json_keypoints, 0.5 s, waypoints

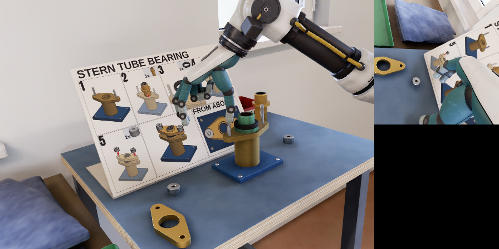R 445 -258 169, 0 1 -100, 100 8 0, 70, tips 15 4 125, 24 89 126, 6 89 125, -10 40 66, -22 39 60. Base. Camera 340 350 383, 22 -91 -34, -98 -20 -9
{"arm": {"points": [445.5, -258.6, 289.2, 400.2, -261.1, 169.3, 489.9, -254.0, 169.1], "thumb": [15.2, 4.0, 124.7], "index": [23.6, 89.0, 125.8], "middle": [6.4, 89.0, 125.4], "ring": [-9.9, 40.3, 66.1], "little": [-21.5, 39.3, 59.8]}, "base": [0.0, 0.0, 0.000]}

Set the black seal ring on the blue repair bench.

{"arm": {"points": [392.0, -354.1, 296.9, 352.3, -330.3, 177.4, 430.3, -375.6, 176.5], "thumb": [15.2, 3.8, 124.7], "middle": [6.4, 89.1, 125.4], "ring": [-10.0, 40.5, 66.4], "little": [-21.4, 39.1, 60.2]}}
